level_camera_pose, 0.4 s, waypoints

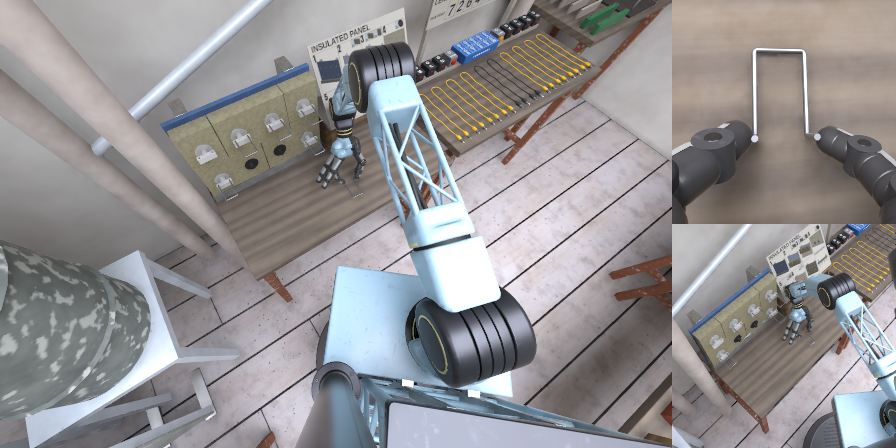R 56 981 669, 13 87 -48, -90 -10 -42, 46, tips 0 -35 176, 30 124 157, 0 34 179, -30 124 157. Base. Camera 1015, 0 91 42, 100 0 0
R514745417513587452410490458046t500500500i500500500m500500500r500500500 B500500500

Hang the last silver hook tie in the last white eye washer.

R514745417513587452410490458028t500509498i500489508m500485496r500490508
